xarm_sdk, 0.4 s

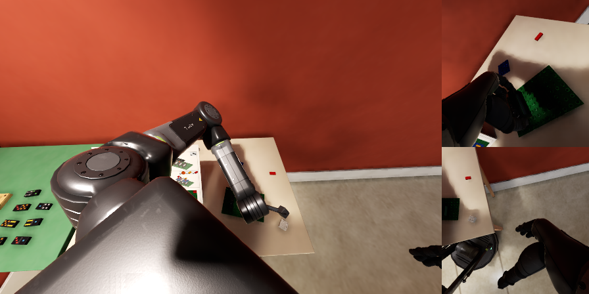R 332 -330 295, -57 29 -77, 81 8 -57, 96, tips 15 -12 123, 21 106 124, 4 106 125, -13 107 122, -28 104 102. L 270 105 92, -13 6 -99, -87 -48 8, 38, tips 15 -11 124, 15 -83 125, 6 -45 63, -10 -42 56, -22 -42 51. Base. Head 40 52. Camera 49 46 722, 47 40 -79, 64 -77 0
right.set_servo_cartesian([332.4, -329.8, 294.8, -143.2, -16.4, 83.4])
right.set_gripper_position(850)
right.move_thumb(14.9, -12.0, 123.1)
right.move_index(21.1, 105.7, 124.2)
right.move_middle(4.0, 106.3, 125.3)
right.move_ring(-12.5, 106.7, 121.6)
right.move_little(-28.2, 104.4, 102.2)
left.set_servo_cartesian([270.4, 104.9, 92.4, 175.2, 6.3, -61.8])
left.set_gripper_position(337)
left.move_thumb(15.2, -10.8, 124.5)
left.move_index(14.9, -83.0, 125.3)
left.move_middle(6.3, -44.8, 63.1)
left.move_ring(-10.0, -42.0, 56.1)
left.move_little(-21.8, -41.9, 50.8)
base.move(0.0, 0.0, 0.0)
head.move(39.9, 52.0)

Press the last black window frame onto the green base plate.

right.set_servo_cartesian([332.4, -329.6, 294.8, -143.2, -16.4, 83.4])
left.set_servo_cartesian([268.8, 103.3, 60.1, 175.2, 6.3, -61.8])
left.set_gripper_position(203)
left.move_thumb(17.9, -45.5, 117.2)
left.move_index(18.6, -48.1, 117.2)
left.move_ring(-10.5, -41.5, 56.7)
left.move_little(-21.4, -41.9, 50.6)
base.move(0.1, 0.0, 0.0)
